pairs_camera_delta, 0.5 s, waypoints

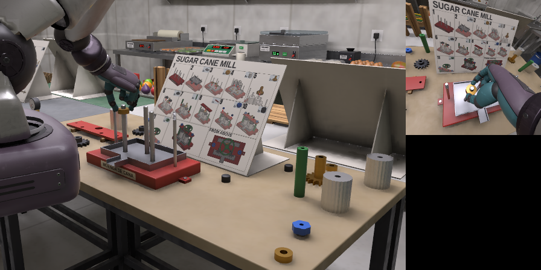R -205 -74 1092, -11 79 60, 96 -7 28, 14, tips 15 27 124, 15 66 125, 6 45 63, -10 43 56, -22 41 51. Base. Camera 391, 1 -96 -28

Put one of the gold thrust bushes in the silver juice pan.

position x=-1 y=+78 z=+22 grip=-14 thumb thumb_x=+1 thumb_y=+12 thumb_z=-4 index index_x=+2 index_y=-13 index_z=-4 middle middle_x=+0 middle_y=+0 middle_z=+0 ring ring_x=+0 ring_y=+0 ring_z=+0 little little_x=+0 little_y=+0 little_z=+0 | base forward=+0 left=+0 turn_left=+0.0
